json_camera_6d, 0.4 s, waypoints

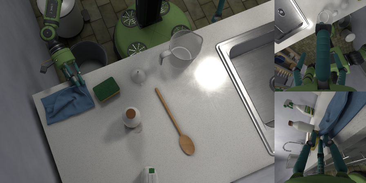R -237 -31 1151, 52 86 -1, -75 46 48, 24. L 218 -252 805, 0 21 98, -92 38 -9, 102. Camera 2055, 0 -21 -98
{"right": {"position": [-0.237, -0.031, 1.151], "rotation": [-0.414, 0.241, -0.877, -0.748, 0.459, 0.479], "gripper": 0.024}, "left": {"position": [0.218, -0.252, 0.805], "rotation": [0.388, 0.900, -0.197, -0.922, 0.378, -0.086], "gripper": 0.102}}

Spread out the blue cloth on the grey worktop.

{"right": {"position": [-0.255, -0.066, 1.142], "rotation": [-0.414, 0.231, -0.881, -0.755, 0.454, 0.473], "gripper": 0.024}, "left": {"position": [0.219, -0.253, 0.805], "rotation": [0.388, 0.900, -0.197, -0.922, 0.378, -0.086], "gripper": 0.102}}
